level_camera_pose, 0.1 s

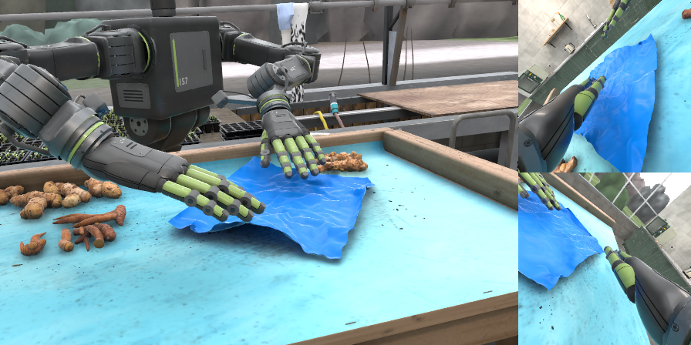R -109 236 498, 21 98 -2, 97 -21 -9, 28, tips 56 104 74, 27 141 99, 5 154 102, -17 143 100, -40 123 85. L 29 274 784, 6 97 -24, -21 25 94, 31, tips 55 -102 78, 26 -142 99, 4 -154 102, -17 -143 100, -39 -123 85. Camera 1181, -1 31 95, 100 5 0
R473559375521598498597479491028t500500500i500500500m500500500r500500500l500500500 L507568446506597476479525594031t500500500i500500500m500500500r500500500l500500500

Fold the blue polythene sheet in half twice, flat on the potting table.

R473559375521598498597479491029 L508574446506597475479525594031i501501501l500501501
